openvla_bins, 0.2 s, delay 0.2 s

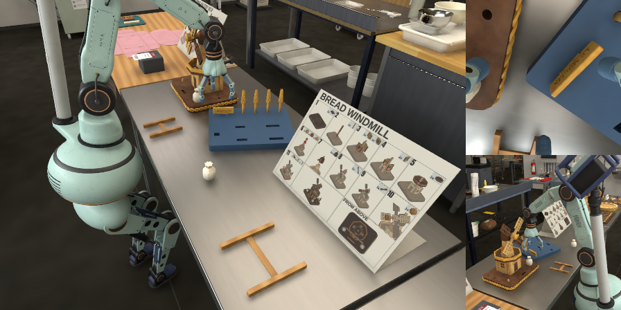R -69 -243 1274, 1 79 62, 21 60 -77, 110, tips 0 -62 147, 55 31 146, -55 32 147. Base. Camera 690, 0 -79 -61

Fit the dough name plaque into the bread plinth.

132 130 130 128 132 131 197 128 128 128 128 128 128 128 128 128 128 128 128
